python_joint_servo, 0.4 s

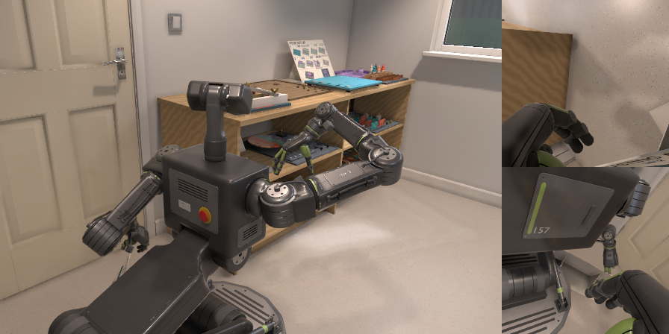R joints 108 36 -83 101 145 -92 -55, 310 -83 759, -10 -9 -99, -67 74 0, 96, tips 16 -12 123, 21 104 125, 4 106 126, -13 107 122, -28 103 103. L joints -66 -8 45 128 44 -38 -81, 17 471 349, -9 66 -75, -89 29 36, 50, tips 15 -14 124, 24 -79 125, 6 -80 126, -10 -41 66, -22 -39 60. Torso joints 25. Base. Camera -729 -736 1254, 72 58 -37, 64 -77 3
right.servo_j([1.890, 0.623, -1.441, 1.768, 2.527, -1.602, -0.961])
right.gripper.move(0.096)
right.move_thumb(0.016, -0.012, 0.123)
right.move_index(0.021, 0.104, 0.125)
right.move_middle(0.004, 0.106, 0.126)
right.move_ring(-0.013, 0.107, 0.122)
right.move_little(-0.028, 0.103, 0.103)
left.servo_j([-1.157, -0.141, 0.792, 2.229, 0.772, -0.657, -1.420])
left.gripper.move(0.050)
left.move_thumb(0.015, -0.014, 0.124)
left.move_index(0.024, -0.079, 0.125)
left.move_middle(0.006, -0.080, 0.126)
left.move_ring(-0.010, -0.041, 0.066)
left.move_little(-0.022, -0.039, 0.060)
torso.move(0.025)
base.move(0.000, 0.000, 0.000)

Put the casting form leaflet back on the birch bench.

right.servo_j([1.888, 0.624, -1.442, 1.771, 2.525, -1.600, -0.962])
right.move_index(0.021, 0.105, 0.124)
right.move_little(-0.029, 0.105, 0.102)
left.servo_j([-1.159, -0.101, 0.924, 2.221, 1.003, -1.034, -1.516])
left.move_thumb(0.015, -0.015, 0.124)
left.move_middle(0.006, -0.079, 0.126)
left.move_little(-0.021, -0.039, 0.060)
torso.move(0.027)
